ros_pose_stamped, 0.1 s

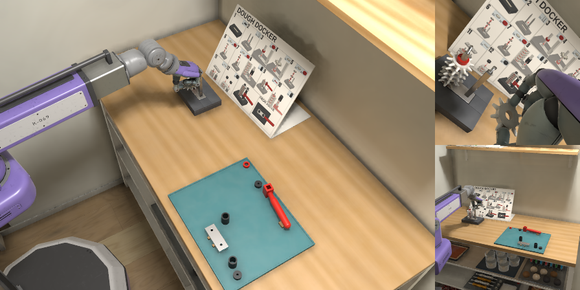R 724 -114 158, 2 -4 -100, 97 -23 3, 15, tips 17 23 104, 17 72 106, 7 33 79, -8 30 72, -17 31 64. Base. Camera 29 -940 1172, 45 44 -78, 70 -71 0
pose: {position: {x: 0.7237, y: -0.1143, z: 0.1583}, orientation: {x: 0.784, y: 0.621, z: -0.007, w: 0.022}}
gripper: {position: 0.0148}
thumb: {thumb_x: 0.0169, thumb_y: 0.0230, thumb_z: 0.1043}
index: {index_x: 0.0174, index_y: 0.0724, index_z: 0.1055}
middle: {middle_x: 0.0068, middle_y: 0.0333, middle_z: 0.0788}
ring: {ring_x: -0.0080, ring_y: 0.0300, ring_z: 0.0716}
little: {little_x: -0.0175, little_y: 0.0315, little_z: 0.0642}
base: {forward: 0.0000, left: 0.0000, turn_left: 0.000}

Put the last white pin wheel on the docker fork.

pose: {position: {x: 0.7468, y: -0.0939, z: 0.1654}, orientation: {x: 0.790, y: 0.612, z: -0.005, w: 0.027}}
gripper: {position: 0.0001}
thumb: {thumb_x: 0.0176, thumb_y: 0.0263, thumb_z: 0.1036}
index: {index_x: 0.0178, index_y: 0.0695, index_z: 0.1047}
middle: {middle_x: 0.0068, middle_y: 0.0332, middle_z: 0.0786}
ring: {ring_x: -0.0083, ring_y: 0.0296, ring_z: 0.0714}
little: {little_x: -0.0169, little_y: 0.0316, little_z: 0.0647}
